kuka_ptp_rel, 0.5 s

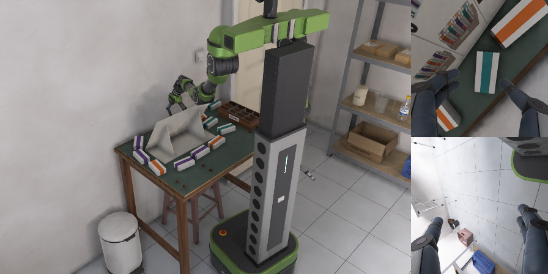R joints -15 -21 46 1 -106 1, -98 -268 677, -64 -17 -75, 73 18 -66, 126, tips 0 -75 146, 12 74 147, -12 74 147. L joints -13 35 50 -33 -71 -122, 665 137 905, -17 3 -99, 75 65 -11, 69, tips 0 44 145, 12 -43 147, -12 -42 146. Torso joints 747. Base. Camera -1218 1221 2168, 68 -48 -55, -57 -82 0

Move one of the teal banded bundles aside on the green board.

R: PTP_REL {A1 0.11, A2 0.05, A3 -0.08, A4 -0.12, A5 0.02, A6 -0.06}
L: PTP_REL {A1 0.27, A2 -1.52, A3 -0.37, A4 -2.50, A5 4.20, A6 4.40}
L: GRIP(69.3)
